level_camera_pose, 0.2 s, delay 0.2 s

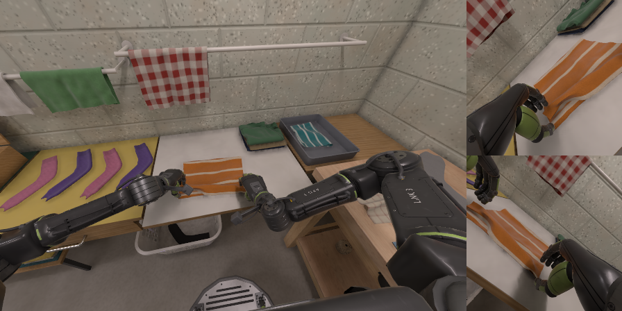R 45 543 348, -13 91 40, -27 -42 87, 33, tips 15 23 124, 21 71 125, 4 71 125, -12 71 122, -27 73 109. L -210 537 348, 0 99 11, -4 10 -99, 37, tips 15 -21 124, 21 -73 125, 4 -73 125, -12 -73 122, -28 -75 109. Base. Head -8 45. Camera 587, 0 71 71, 100 0 0
R511636337487591540473458587033t500500500i500500500m500500500r500500500l500500500 L448634337500599511496510401037t500500500i500500500m500500500r500500500l500500500 B500500500 E500500

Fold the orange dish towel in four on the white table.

R513627337492595531476468592042t500496500i500503500m500505500r500505500l500505500 L446626336500599511492511401043t500504500i500497500m500497500r500497500l500496500 E499500
